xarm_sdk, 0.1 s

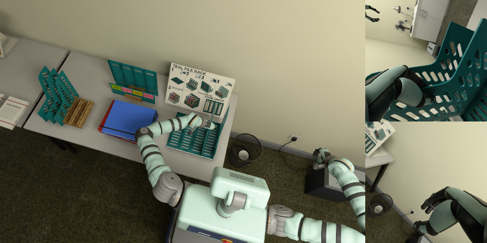R 394 -420 385, 0 0 -100, 100 0 0, 27, tips 12 20 105, 18 59 105, 3 59 105. L 529 109 163, 48 -6 -88, 2 100 -5, 2, tips 12 -30 105, 16 -44 106, 4 -46 103. Base. Camera -140 175 1523, 43 7 -90, 26 -96 5
right.set_servo_cartesian([393.8, -420.4, 384.5, 179.9, 0.0, 90.0])
right.set_gripper_position(280)
right.move_thumb(12.1, 19.7, 104.6)
right.move_index(17.8, 58.8, 105.4)
right.move_middle(3.5, 58.9, 105.2)
left.set_servo_cartesian([529.2, 108.5, 163.4, -176.6, 28.7, -179.7])
left.set_gripper_position(19)
left.move_thumb(12.2, -30.2, 104.9)
left.move_index(15.9, -43.6, 105.8)
left.move_middle(4.3, -45.6, 103.4)
base.move(0.0, 0.0, 0.0)

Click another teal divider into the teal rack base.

right.set_servo_cartesian([394.1, -420.2, 384.4, 179.9, 0.1, 90.0])
right.move_thumb(12.2, 19.4, 104.6)
right.move_index(17.7, 59.0, 105.8)
right.move_middle(3.5, 59.1, 105.9)
left.set_servo_cartesian([529.5, 109.0, 163.2, -176.6, 28.7, -179.7])
left.set_gripper_position(123)
left.move_thumb(12.2, -24.2, 104.4)
left.move_index(15.5, -52.1, 105.8)
left.move_middle(4.3, -52.6, 103.9)
base.move(0.0, -0.2, 0.0)
